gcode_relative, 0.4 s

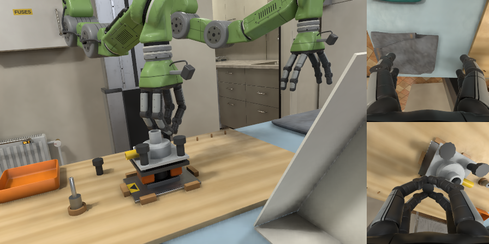R 534 -98 118, 0 0 -100, 44 -90 0, 0, tips 19 -5 145, 18 6 145, -18 6 145, -18 -6 145. L 478 386 153, 0 0 -100, 0 -100 0, 126, tips 18 74 147, 18 -74 147, -18 -74 147, -18 74 147. Base. Camera 1091 -290 280, -89 38 -25, 41 91 -9

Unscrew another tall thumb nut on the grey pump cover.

T1 G91 G1 X0.2 Y0.1 Z6.7 A0.0 B0.0 C-49.9 S10.1
T1 M100 (thumb) 0.1 -4.7 1.6
T1 M100 (index) 0.0 5.9 2.3
T1 M100 (middle) 0.0 5.6 2.0
T1 M100 (ring) 0.0 -5.8 2.4
